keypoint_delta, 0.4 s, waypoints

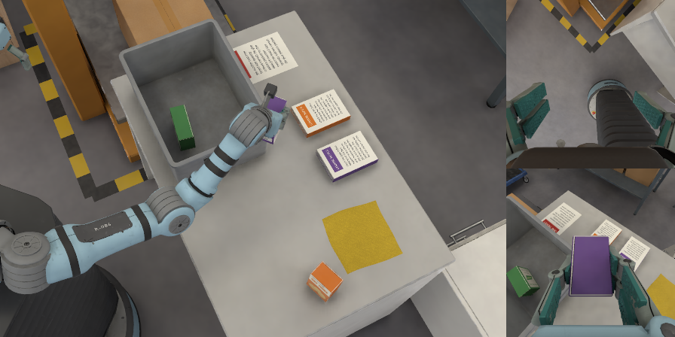R 76 1234 719, 27 75 60, 91 0 -41, 44. L -633 1324 922, 0 100 0, 95 0 -32, 120. Camera 2281, 2 91 42, 100 -2 0

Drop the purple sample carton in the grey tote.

R437511566488498500484498515 L500501501500499499500499499
